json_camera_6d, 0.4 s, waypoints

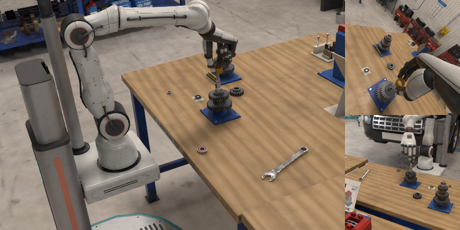R 178 -190 1852, 9 86 50, 66 -43 62, 25, tips 22 44 177, 34 90 178, 8 90 178, -14 61 80, -31 60 72. Base. Camera 998, -10 -86 -50
{"arm": {"position": [0.178, -0.190, 1.852], "rotation": [-0.749, -0.273, 0.603, 0.656, -0.431, 0.620], "gripper": 0.025, "thumb": [0.022, 0.044, 0.177], "index": [0.034, 0.090, 0.178], "middle": [0.008, 0.090, 0.178], "ring": [-0.014, 0.061, 0.080], "little": [-0.031, 0.060, 0.072]}, "base": [0.000, 0.000, 0.000]}

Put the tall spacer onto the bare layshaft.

{"arm": {"position": [0.179, -0.161, 1.868], "rotation": [-0.749, -0.264, 0.608, 0.655, -0.439, 0.615], "gripper": 0.011, "thumb": [0.022, 0.058, 0.173], "index": [0.033, 0.085, 0.176], "middle": [0.009, 0.082, 0.175], "ring": [-0.014, 0.061, 0.079], "little": [-0.031, 0.060, 0.072]}, "base": [0.000, 0.000, 0.000]}
